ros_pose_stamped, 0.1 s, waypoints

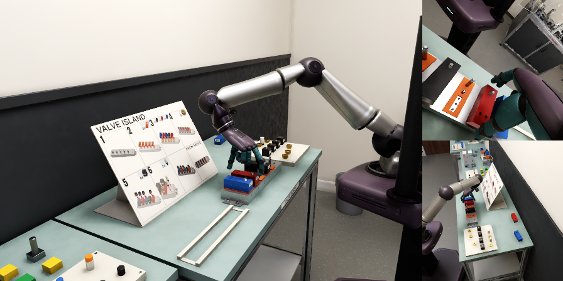R 310 423 83, -1 1 -100, -92 -38 0, 93, tips 15 -7 124, 24 101 126, 6 101 126, -10 41 65, -22 40 58. Base. Camera -401 1072 472, 77 -56 -29, -60 -80 -3
pose: {position: {x: 0.3097, y: 0.4228, z: 0.0825}, orientation: {x: -0.831, y: 0.556, z: 0.006, w: 0.004}}
gripper: {position: 0.0929}
thumb: {thumb_x: 0.0147, thumb_y: -0.0072, thumb_z: 0.1245}
index: {index_x: 0.0241, index_y: 0.1007, index_z: 0.1259}
middle: {middle_x: 0.0062, middle_y: 0.1006, middle_z: 0.1257}
ring: {ring_x: -0.0103, ring_y: 0.0407, ring_z: 0.0655}
little: {little_x: -0.0219, little_y: 0.0396, little_z: 0.0584}
base: {forward: 0.0000, left: 0.0000, turn_left: 0.000}

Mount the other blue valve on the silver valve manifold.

pose: {position: {x: 0.3403, y: 0.4055, z: 0.1015}, orientation: {x: -0.773, y: 0.634, z: 0.006, w: 0.004}}
gripper: {position: 0.0719}
thumb: {thumb_x: 0.0147, thumb_y: 0.0038, thumb_z: 0.1245}
index: {index_x: 0.0241, index_y: 0.0907, index_z: 0.1259}
middle: {middle_x: 0.0061, middle_y: 0.0896, middle_z: 0.1257}
ring: {ring_x: -0.0103, ring_y: 0.0407, ring_z: 0.0657}
little: {little_x: -0.0209, little_y: 0.0386, little_z: 0.0594}
base: {forward: 0.0006, left: -0.0004, turn_left: 0.000}
